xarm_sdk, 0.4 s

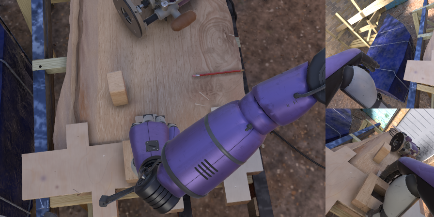R 703 -388 154, 0 0 -100, 71 -71 0, 114, tips 26 12 218, 36 152 219, 7 152 219, -22 152 213, -49 151 191. L 847 -2 329, 0 0 -100, -100 0 0, 168, tips 26 18 216, 37 -182 218, 7 -183 219, -22 -184 213, -49 -181 180. Camera 436 -169 1505, 23 -26 -94, -79 -62 -2
right.set_servo_cartesian([703.0, -387.7, 154.5, 179.8, 0.0, 45.1])
right.set_gripper_position(577)
right.move_thumb(26.4, 11.7, 217.7)
right.move_index(36.4, 151.6, 219.3)
right.move_middle(7.3, 152.1, 219.1)
right.move_ring(-21.7, 152.1, 212.6)
right.move_little(-48.6, 150.8, 191.1)
left.set_servo_cartesian([847.1, -1.9, 329.2, 179.9, 0.0, -90.0])
left.set_gripper_position(850)
left.move_thumb(26.3, 18.5, 216.2)
left.move_index(36.9, -182.4, 218.3)
left.move_middle(6.9, -182.9, 219.2)
left.move_ring(-21.9, -183.9, 212.8)
left.move_little(-49.1, -180.8, 180.0)

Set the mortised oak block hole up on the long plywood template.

right.set_servo_cartesian([703.0, -387.7, 153.2, 179.8, 0.0, 45.0])
right.set_gripper_position(629)
right.move_thumb(26.7, 5.5, 217.6)
right.move_index(36.6, 157.5, 219.2)
right.move_middle(7.1, 157.7, 219.1)
right.move_ring(-21.7, 158.4, 212.6)
right.move_little(-48.7, 155.4, 191.1)
left.set_servo_cartesian([846.9, -1.8, 329.4, 180.0, 0.0, -90.0])
